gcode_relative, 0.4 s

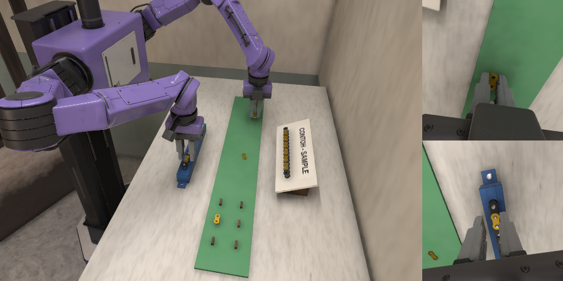R 405 -190 71, 0 0 -100, -99 -10 0, 22. L 548 130 37, 0 0 -100, -97 -23 0, 13. Base. Camera 656 -802 643, -22 75 -62, 96 28 0

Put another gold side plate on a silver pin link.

T1 G91 G1 X46.0 Y-53.2 Z1.3
T2 G91 G1 X-52.1 Y-49.2 Z26.7 A0.0 B0.3 C-2.2 S8.3
